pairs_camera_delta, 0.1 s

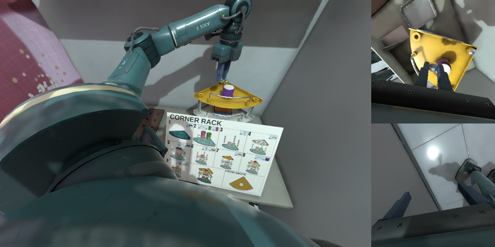R 236 926 417, 3 71 71, -94 -22 26, 110. L 146 -190 514, -1 69 72, 79 -43 43, 20. Base. Head 52 46. Camera 1388, 0 -70 -72

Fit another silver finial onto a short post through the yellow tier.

R: position x=+0 y=+0 z=+0 | L: position x=+44 y=+9 z=-8 rotation rx=+0.0 ry=+0.3 rz=-0.2 grip=-20 | base forward=+0 left=+0 turn_left=+0.0
